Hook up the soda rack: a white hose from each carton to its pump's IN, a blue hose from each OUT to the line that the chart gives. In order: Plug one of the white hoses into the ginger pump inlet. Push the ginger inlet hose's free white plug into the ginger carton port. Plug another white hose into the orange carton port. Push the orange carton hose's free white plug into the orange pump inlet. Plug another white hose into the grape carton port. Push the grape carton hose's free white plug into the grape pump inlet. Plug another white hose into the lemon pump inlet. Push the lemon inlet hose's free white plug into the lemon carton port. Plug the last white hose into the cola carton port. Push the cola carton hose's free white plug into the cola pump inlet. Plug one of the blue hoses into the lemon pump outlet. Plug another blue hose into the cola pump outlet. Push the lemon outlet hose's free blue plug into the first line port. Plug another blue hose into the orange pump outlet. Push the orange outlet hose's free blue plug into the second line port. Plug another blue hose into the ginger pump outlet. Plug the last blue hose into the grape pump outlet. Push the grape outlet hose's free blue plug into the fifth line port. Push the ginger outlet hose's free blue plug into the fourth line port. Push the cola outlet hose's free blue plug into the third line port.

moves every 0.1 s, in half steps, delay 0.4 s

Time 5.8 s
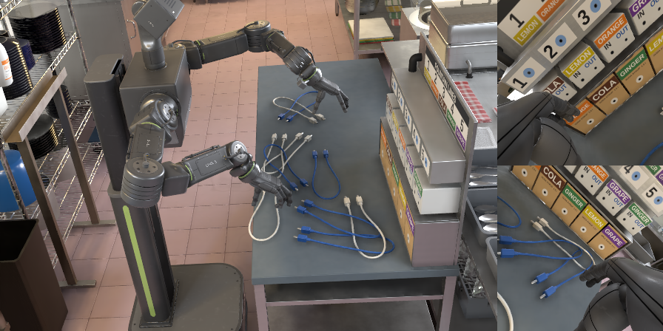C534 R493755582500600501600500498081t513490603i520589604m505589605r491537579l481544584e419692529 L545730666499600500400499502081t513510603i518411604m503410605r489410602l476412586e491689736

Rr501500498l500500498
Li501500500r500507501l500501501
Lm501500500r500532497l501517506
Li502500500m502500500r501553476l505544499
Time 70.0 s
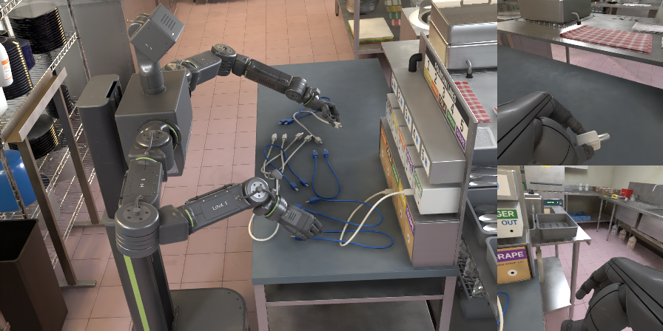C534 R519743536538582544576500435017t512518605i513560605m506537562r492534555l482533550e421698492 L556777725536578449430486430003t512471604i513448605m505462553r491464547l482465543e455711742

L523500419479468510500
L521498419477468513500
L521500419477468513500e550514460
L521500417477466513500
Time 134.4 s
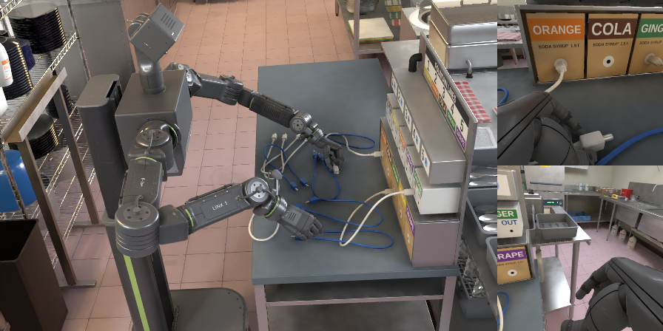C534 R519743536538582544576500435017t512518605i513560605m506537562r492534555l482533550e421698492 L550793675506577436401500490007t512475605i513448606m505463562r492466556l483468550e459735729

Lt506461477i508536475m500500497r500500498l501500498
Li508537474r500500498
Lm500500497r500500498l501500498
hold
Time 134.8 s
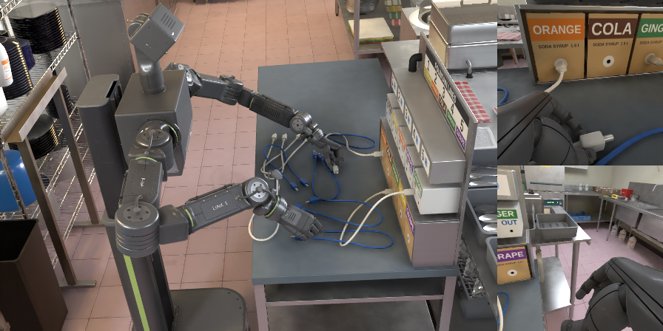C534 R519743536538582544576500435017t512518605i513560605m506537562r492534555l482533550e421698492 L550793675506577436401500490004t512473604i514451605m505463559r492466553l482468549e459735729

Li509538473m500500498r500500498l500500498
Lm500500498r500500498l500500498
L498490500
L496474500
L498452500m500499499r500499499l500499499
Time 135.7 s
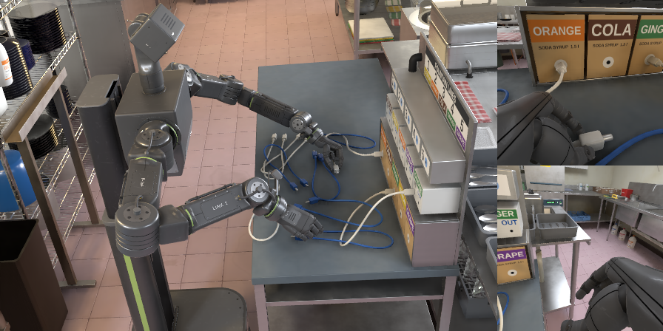C534 R519743536538582544576500435017t512518605i513560605m506537562r492534555l482533550e421698492 L550791675506577436401499490003t512472603i513450605m506463554r492466549l483467544e459735730

L510448465487474512500
L514458460483470514500
L515464456482468516500
L515468454482466516500
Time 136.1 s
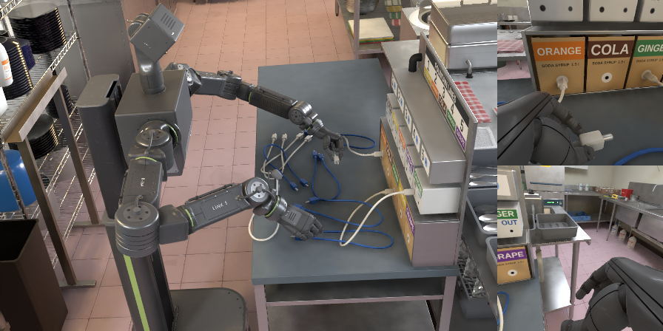C534 R519743536538582544576500435017t512518605i513560605m506537562r492534555l482533550e421698492 L551781674507576435401498487004t512472603i513450605m506462553r492466548l482466543e458731732

L515468452482464516500
L515470454482464516500
L513470452482464516500
L511470452482464516500e528516463
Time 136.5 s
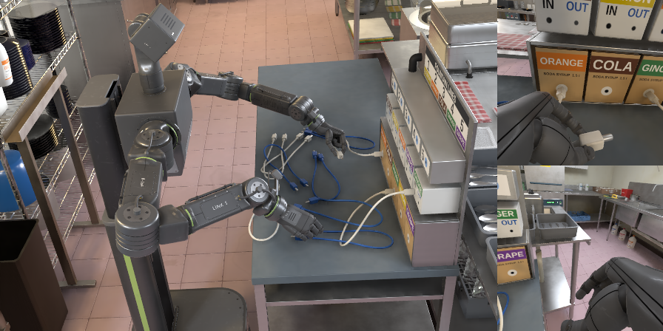C534 R519743536538582544576500435017t512518605i513560605m506537562r492534555l482533550e421698492 L553773668512571431404489473004t512472603i513449605m506462553r491465547l482465543e460733730

L508472451482464516500
L511470452482464516500t508464478r500499499
L513470452482464516500
L515470452482464516500
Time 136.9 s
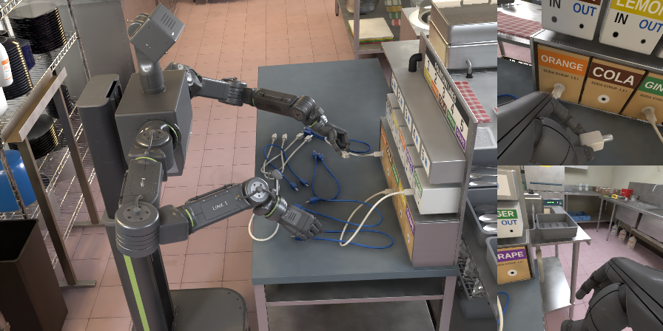C534 R519743536538582544576500435017t512518605i513560605m506537562r492534555l482533550e421698492 L556768660519566427413477457004t512472603i513449605m506462553r491465547l482465543e464737725

L515470452482466516500
L512470450482466516500
L514468450482466516500
L514466450482464516500e542496441
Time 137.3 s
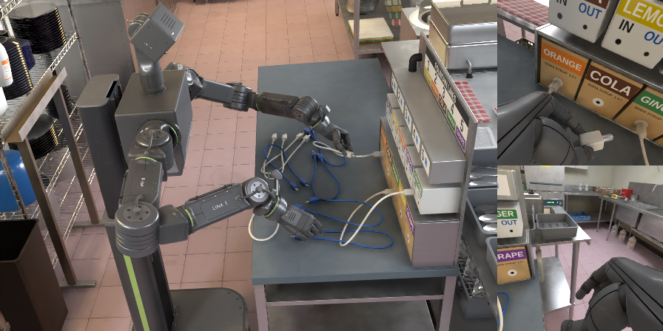C534 R519743536538582544576500435017t512518605i513560605m506537562r492534555l482533550e421698492 L558763651529560425427463442004t512472603i513449605m506462553r491464547l482465542e470740716

L514468450482464516500e544482447
L514468450482464516500e547472452
L512470448482464516500e547466452
L517472452482466516500e547462452
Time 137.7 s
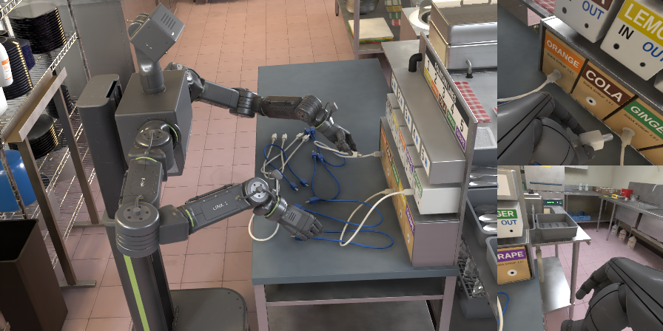C534 R519743536538582544576500435017t512518605i513560605m506537562r492534555l482533550e421698492 L561759644537556426441452435003t512471603i513449605m506462553r491464547l482465542e474741709

L523474457482466516500e545458451
L536476466482466516500t506463478i509540473
L549476474482464516500e541460437
L558478483484466516500
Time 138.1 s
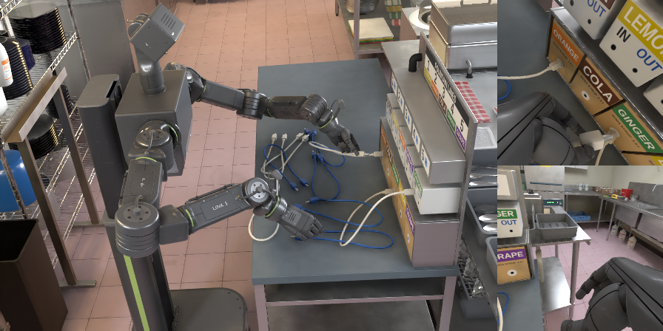C534 R519743536538582544576500435017t512518605i513560605m506537562r492534555l482533550e421698492 L564753635548552429462439430003t513471603i513449605m506462553r491464547l482465542e483736699

L563480491484468516500
L560484495487474514500e532452444
L548486499489480509500
L532488500493486505500e519462472
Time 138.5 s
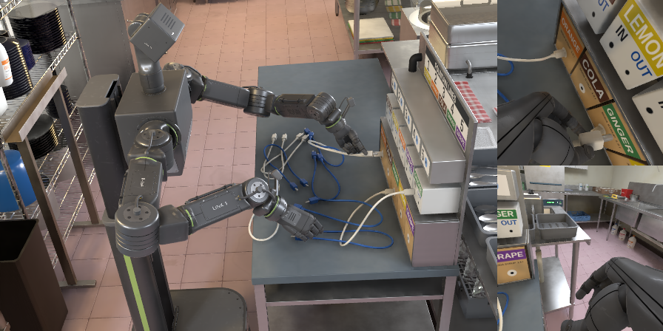C534 R519743536538582544576500435017t512518605i513560605m506537562r492534555l482533550e421698492 L569750630555550433478431431003t512471603i513448605m506462553r491464547l482465542e488732693

L516492502
hold
L500498502500498500500
L498498502
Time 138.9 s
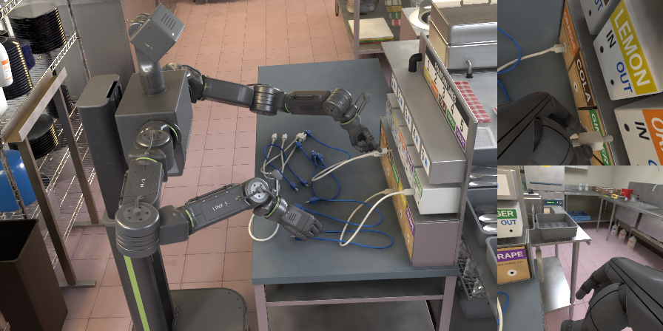C534 R519743536538582544576500435017t512518605i513560605m506537562r492534555l482533550e421698492 L580748628561549438495424435003t511470603i513448606m506462553r491464547l482465542e493725684

hold
hold
hold
hold
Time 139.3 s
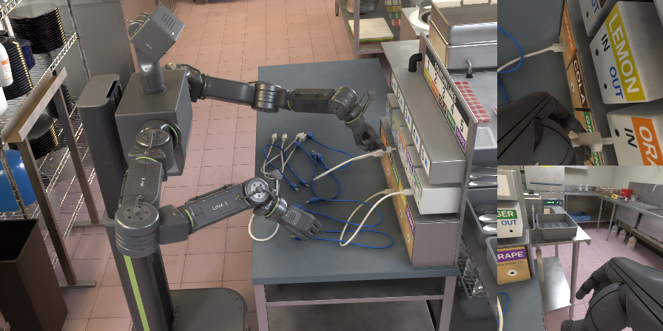C534 R519743536538582544576500435017t512518605i513560605m506537562r492534555l482533550e421698492 L582747628563549439498423436002t509470603i514448606m506462553r491464547l482465542e494722682

L496498504
Lt514465479
hold
hold
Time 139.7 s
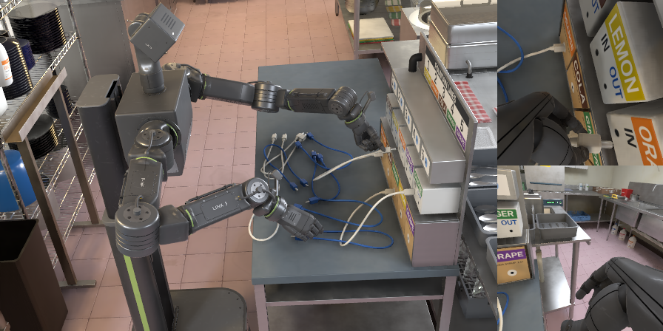C534 R519743536538582544576500435017t512518605i513560605m506537562r492534555l482533550e421698492 L582747628563549439498423436002t506469602i514448606m506462553r491464547l482465542e494722682

Lt516466479i509541472
hold
hold
hold
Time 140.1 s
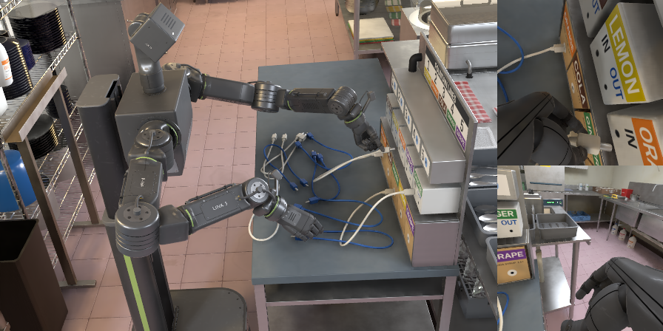C534 R519743536538582544576500435017t512518605i513560605m506537562r492534555l482533550e421698492 L582747629563549439498423436001t505468602i514448606m506462553r491464547l482465542e494722682

Lt516465478
hold
hold
Lt517465478i509541473
